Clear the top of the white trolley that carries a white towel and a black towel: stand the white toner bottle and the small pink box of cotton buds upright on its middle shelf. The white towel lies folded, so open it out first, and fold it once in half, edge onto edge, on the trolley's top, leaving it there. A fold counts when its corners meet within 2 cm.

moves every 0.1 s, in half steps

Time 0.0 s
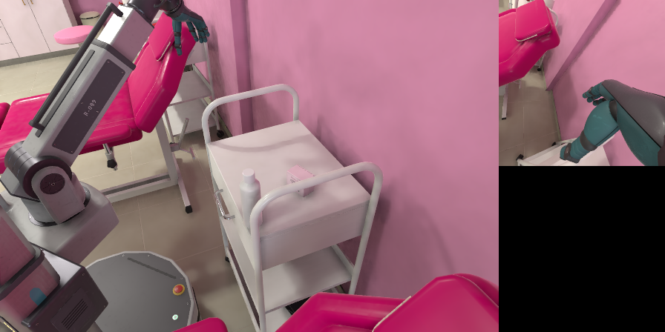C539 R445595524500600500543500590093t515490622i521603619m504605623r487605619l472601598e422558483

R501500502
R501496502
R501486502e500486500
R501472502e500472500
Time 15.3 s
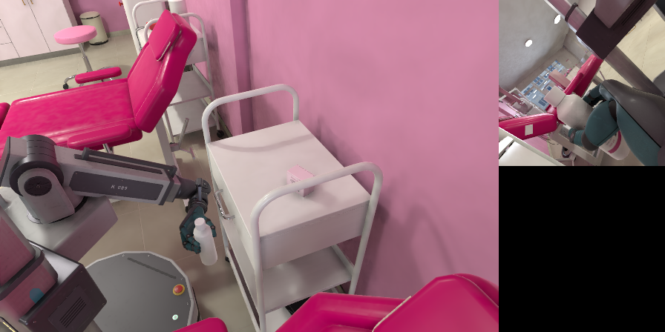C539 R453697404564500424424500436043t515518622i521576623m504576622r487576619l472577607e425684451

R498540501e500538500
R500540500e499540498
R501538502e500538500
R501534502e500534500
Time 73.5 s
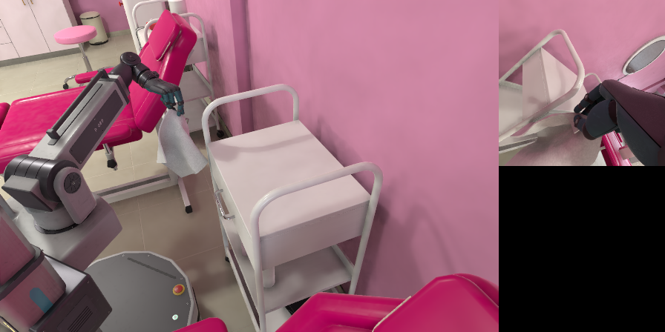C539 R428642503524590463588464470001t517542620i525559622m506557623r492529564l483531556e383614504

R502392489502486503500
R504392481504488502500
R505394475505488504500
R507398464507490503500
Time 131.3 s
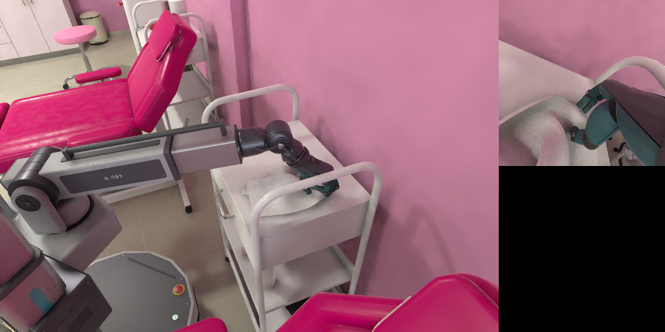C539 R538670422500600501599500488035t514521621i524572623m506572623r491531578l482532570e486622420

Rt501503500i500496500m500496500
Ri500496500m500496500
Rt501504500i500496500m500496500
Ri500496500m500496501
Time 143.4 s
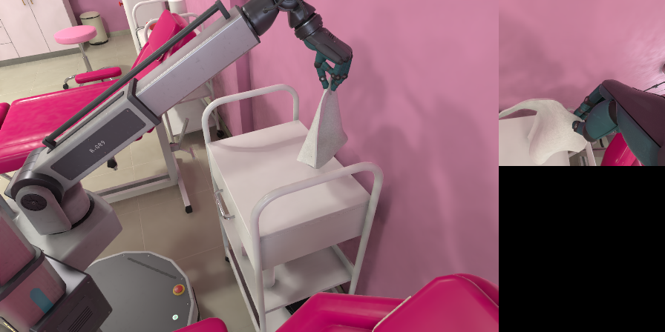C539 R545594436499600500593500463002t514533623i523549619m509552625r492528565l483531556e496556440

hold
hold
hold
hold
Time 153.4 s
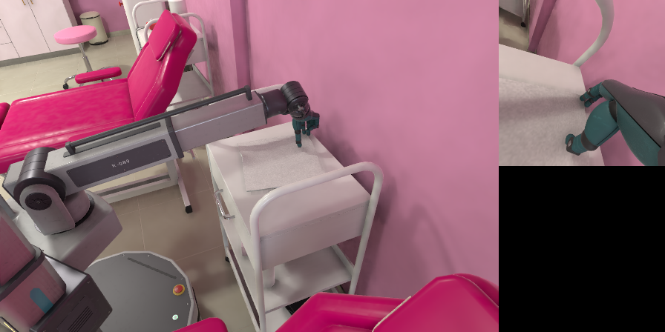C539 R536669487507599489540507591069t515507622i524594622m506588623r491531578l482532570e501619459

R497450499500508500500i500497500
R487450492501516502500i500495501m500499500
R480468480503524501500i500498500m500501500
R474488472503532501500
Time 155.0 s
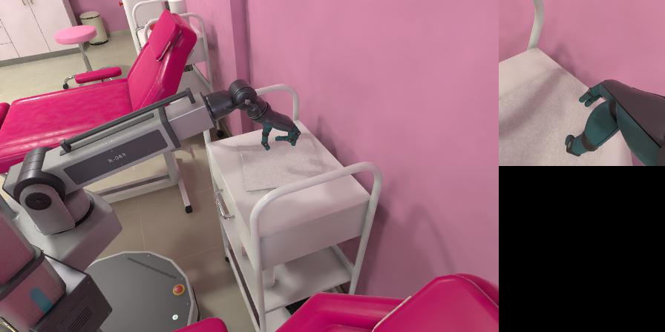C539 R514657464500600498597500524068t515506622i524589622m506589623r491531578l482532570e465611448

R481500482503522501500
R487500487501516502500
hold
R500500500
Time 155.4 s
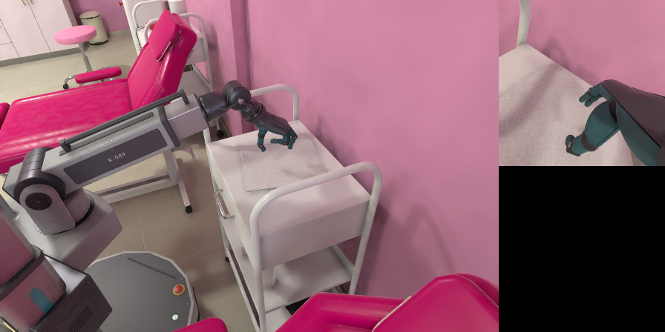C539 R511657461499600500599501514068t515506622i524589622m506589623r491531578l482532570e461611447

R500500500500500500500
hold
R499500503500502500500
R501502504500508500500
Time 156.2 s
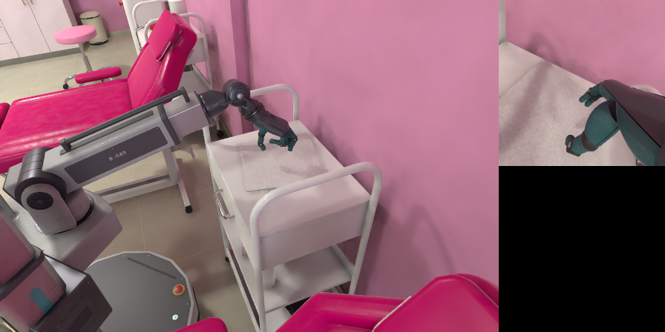C539 R512658462499600500600501493068t515506622i524589622m506589623r491531578l482532570e461612451

R502506506499536498500
R502504506500536500500
R503504505500536500500
R503506505500536500500
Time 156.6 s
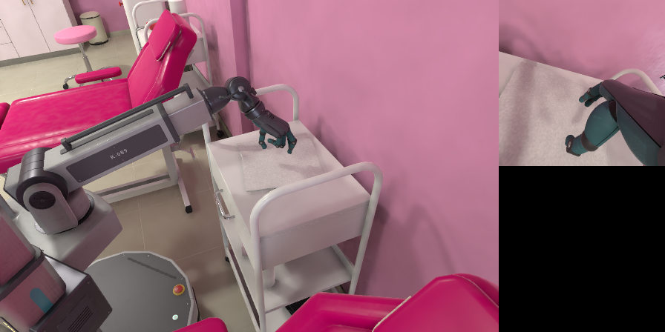C539 R512659462500600500594500466068t515506622i524589622m506589623r491531578l482532570e462613458

R502506506498536501500
R502506506498536501500
R502506506498536501500
R503506505500536500500
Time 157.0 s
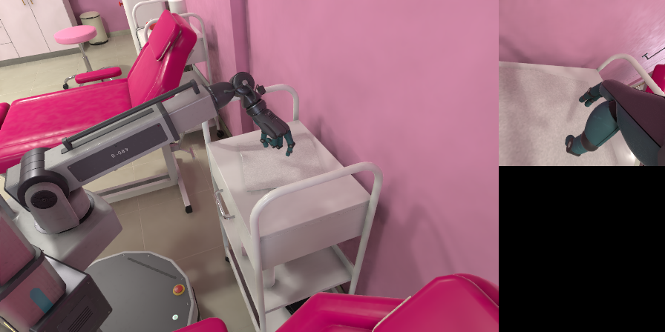C539 R512660463500600500582500442068t515506622i524589622m506589623r491531578l482532570e465614465

R503504505500538500500
R502504506498536501500
R502506506498536501500
R503506505500536500500
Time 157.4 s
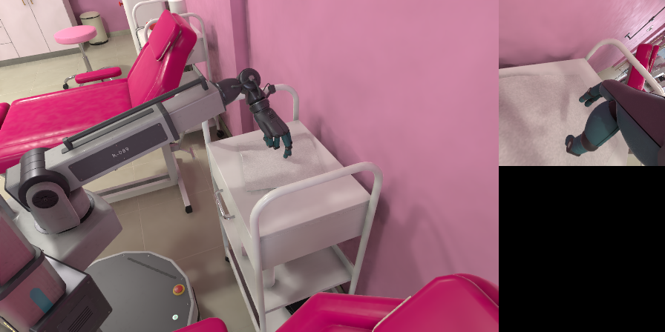C539 R513661464500600500563500422068t515506622i524589622m506589623r491531578l482532570e470614472

R503506505500536500500
R503506505498536501500
R503504505498536501500
R503504505500536500500
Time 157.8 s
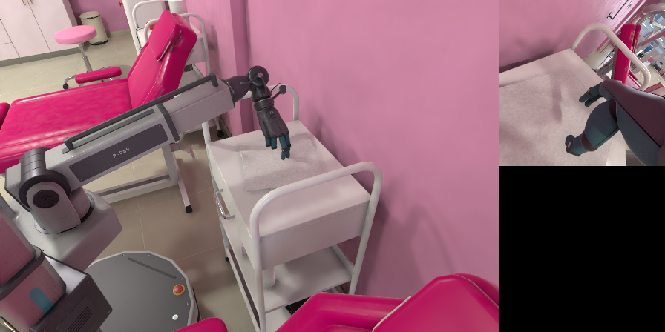C539 R513662465500600500542500409068t515506622i524589622m506589623r491531578l482532570e476615478

R502506506501536502500
R501510504501534502500
R502514503498528501500
R502524503498518501500
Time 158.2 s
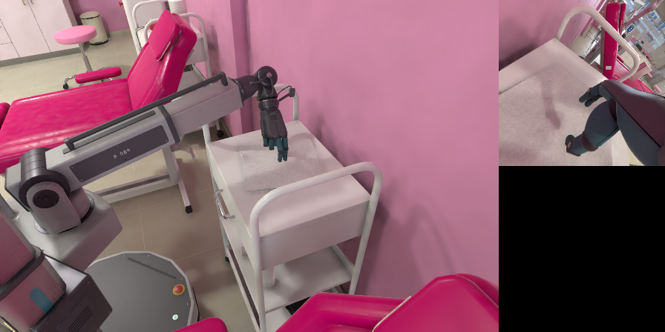C539 R514665465500600500517500402068t515506622i524589622m506589623r491531578l482532570e482617481

R501532502
R500534500
R501528502
R501516502
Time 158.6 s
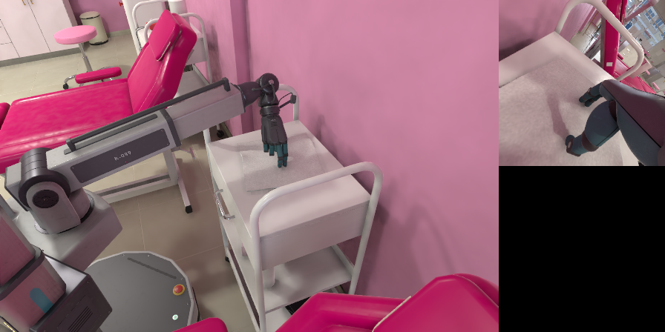C539 R514670465500600500516500401068t515506622i523589622m506590622r491531578l482532570e484622482

R499510503500500500500
hold
Rt501500501m500499501
Ri500494501m500498501
Rt500504500i500491500m500494500
R501512502497500499500i500492500m500495500
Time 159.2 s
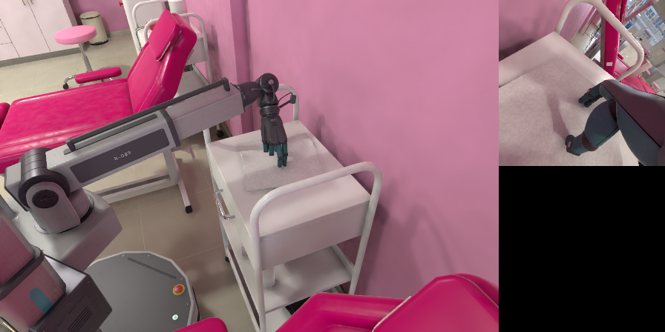C539 R514670465500600500516500401064t515506622i524585623m506587623r491531578l482532570e483622481

Rm500495500
Rt500504500i500494500m500495500
Ri500493500m500495500
Rt501504500m500495500
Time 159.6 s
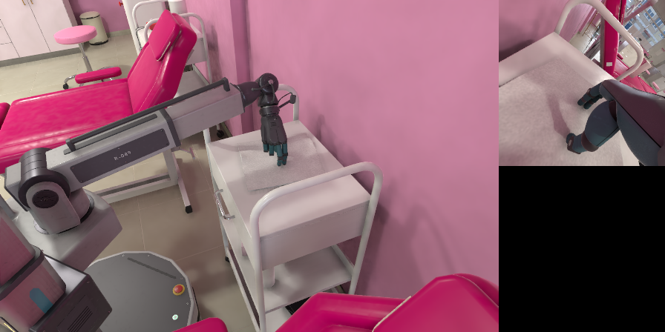C539 R514670465500600499516499401056t514509622i524579623m506582622r491531578l482532570e483622482

Rt501501500i500494500m500496500
Rt501499500m500496500
R501512502i500495500m500496500
Rm500496500
Ri500496500m500496500
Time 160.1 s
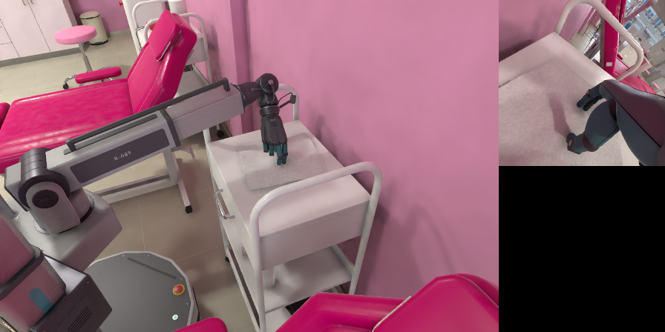C539 R514670465500600499515499401051t514509621i524575623m506577622r491531578l482532570e483622482

Ri500496500m500496500
Ri500496500m500496500
Rt501499500i500496500
Ri500496500m500496501
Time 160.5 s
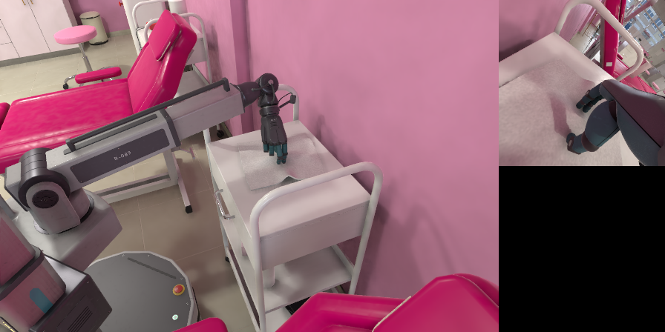C539 R514670465500600499515499401048t514509621i524571623m506573622r491531578l482532570e483622482

Rt501498501i500495500
Ri500495500m500496501
Rt501498501i500494500m500495500
Ri500494500m500495500
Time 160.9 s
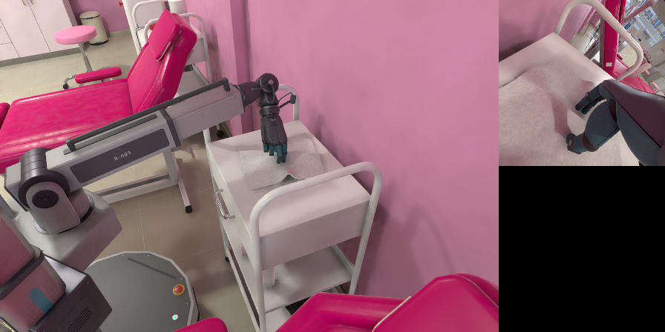C539 R514670465500600499515499401043t514509622i524566623m507568623r491531578l482532570e483622482

Ri500493499m500495500
Ri500493499m500495500
Rm500496500
Rm500496500
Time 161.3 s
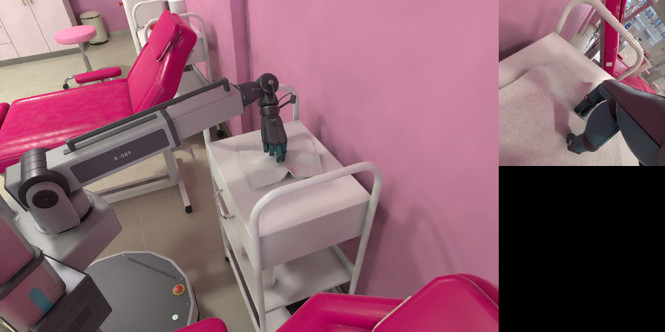C539 R514670465500600499515499401037t514509622i524560622m507563622r491531578l482532570e483622482

Ri500496499m500496500
Ri500495499
Ri500495499m500497501
Ri500496499m500497501
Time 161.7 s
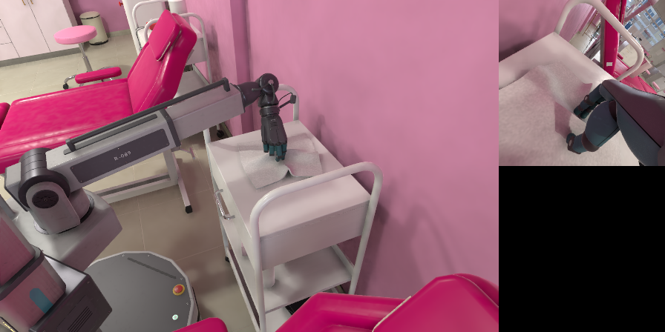C539 R514670465500600500516500401032t514509622i524554621m506557622r491531578l482532570e483622482

Ri500495499m500497501
Ri500495498m500496500
Rm500496500
Rm500496500
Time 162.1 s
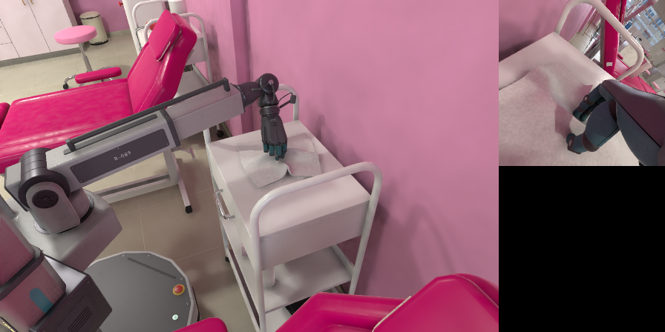C539 R514670465500600500516500401026t514509622i524549619m506552622r491531578l482532570e484622482

Rm500497501
Rm500497501
Rt501501500m500501500
Rt501509500i498496499m500499499r500500498l501500499
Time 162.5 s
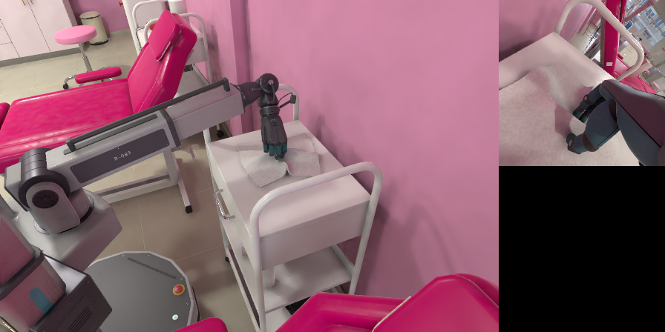C539 R514670465500600500516500401024t514510622i524549619m506548622r491531578l482532570e484622481

Rt502516499i497494498m499496498r500499496l501499497
R499506503t502517498m499495497r500499497
R500484500t501511499i501506502m500506501l501500499
R500462500496496501500t500499501i503521506m501521503r500500501l500501502
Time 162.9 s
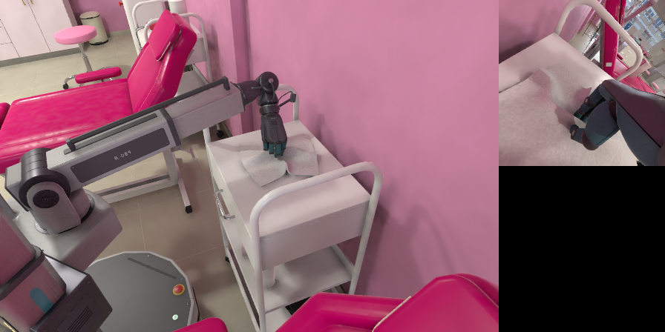C539 R514668465500600499516499401009t516524621i522548619m506549621r492530575l482531567e483621482

R501450497497486499500t500492501i503530505m501530503r500501502
R501456494500476500500i501528503m500522501r500501502
R502476492500468500500t500495500m500517500l500501502
R503492491500464500500i499508500
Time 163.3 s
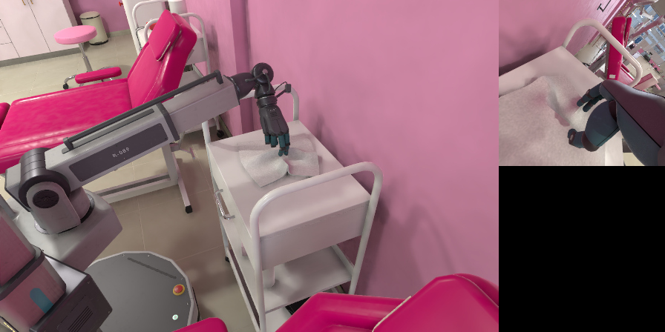C539 R514660464500600499535499406047t515515622i524578623m506577623r492531578l482532570e480614479

R503500491500462500500m500505500
R502500492500462500500
R502498492500462500500
R503498491500464500500
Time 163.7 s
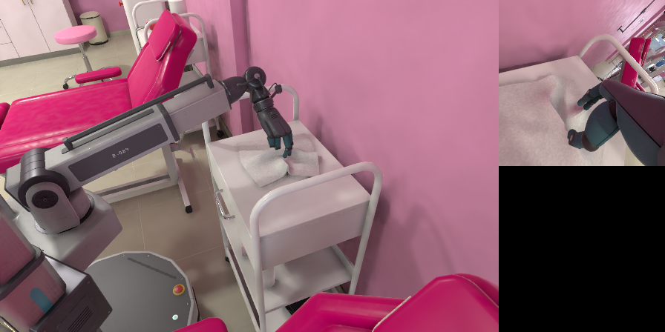C539 R515660462499600499559500420050t515515622i524580623m506580623r492531578l482532570e474614473

R503498491499464498500
R502500492499462498500
R501500490500462500500
R502498489502464499500
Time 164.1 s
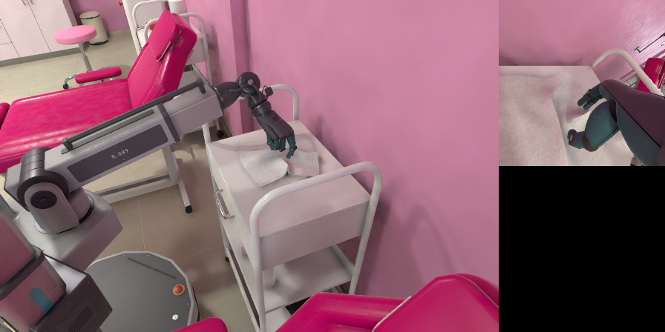C539 R515660460500600498577499436050t515515622i524580623m506580623r492531578l482532570e469614466

R502498492502464499500
R502498492500462500500
R503500491500462500500
R503500491500462500500
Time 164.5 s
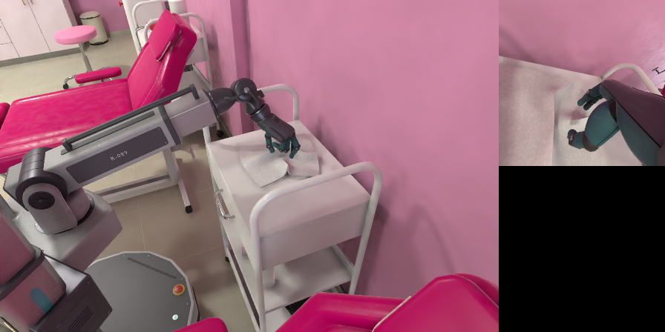C539 R515660458500600499592500461050t515515622i524580623m506580623r492531578l482532570e466614457

R503498491500464500500
R502498492500464500500
R502500492501464502500
R502500492503462501500
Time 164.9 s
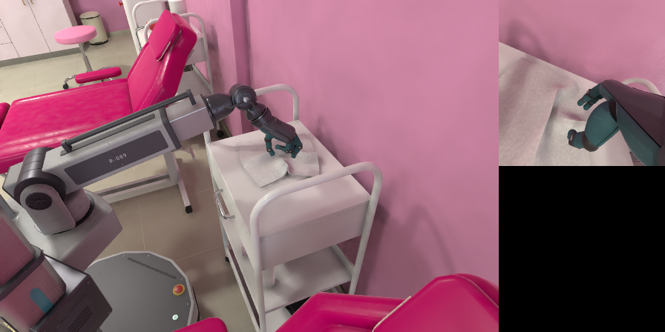C539 R516659455499600499600501491050t515515622i524580623m506580623r492531578l482532570e465613449

R503498491502462499500
R503498491500464500500
R503498491500466500500
R502498492500468500500
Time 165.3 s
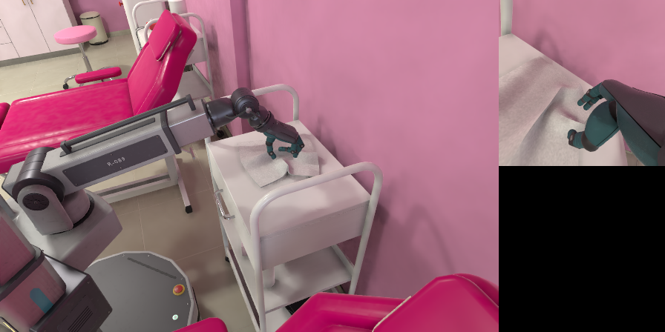C539 R517659453500600499598500517050t515515622i524580623m506580623r492531578l482532570e466613441

R501500494500476500500
R501500497500484500500
R500500500500492500500
hold
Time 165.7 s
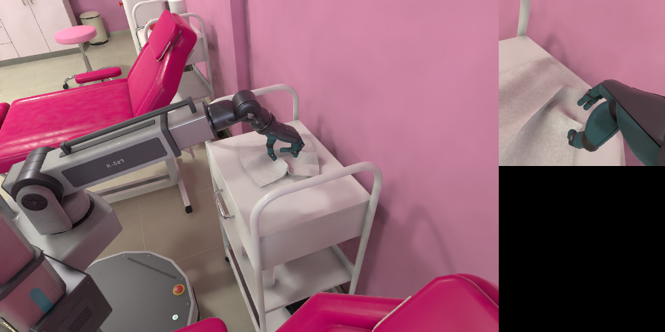C539 R517659452500600499596500528050t515515622i524580623m506580623r492531578l482532570e467613437

hold
R502516499501498502500
R502530499
R502538496500496500500
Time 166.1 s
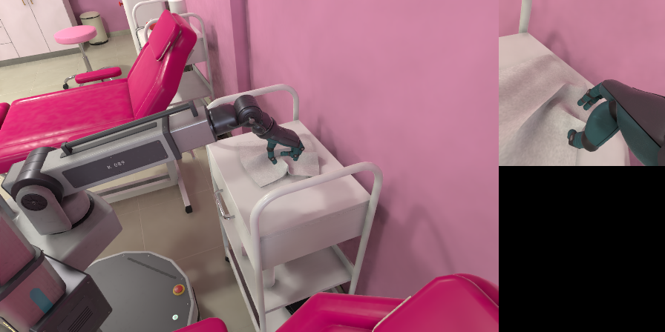C539 R517663452499600500596501529050t515515622i524580623m506580623r492531578l482532570e467615436

R502536496
R501534497500498500500
R502528499500498500500
R502516499
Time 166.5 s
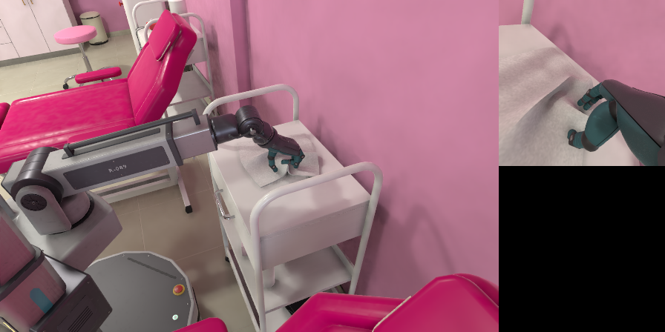C539 R517670451500600500595501531050t515515622i524580623m506580623r492531578l482532570e468621435

hold
Rt500504500i500501500m500497500
Rt500511499i500498500m500494499r500499496l501499498
Rt501517497i499495500m500491498l501499496
R499500503t501516496i499493499m500492498r500499496l502499496
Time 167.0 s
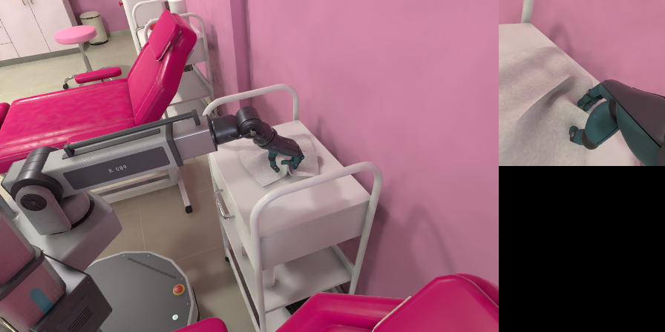C539 R517670451500600500595500531037t516524621i523578623m506575622r492531576l482532568e468622435

Rt501514497i499491499m500490499r500499496l502500496
R501498502t500510498i500491499m500492499r500499496l502500496
R501498502i500493499m500493499r500499496l501499496
R501498502t500506499i500494499m500494499r500499496l501499496
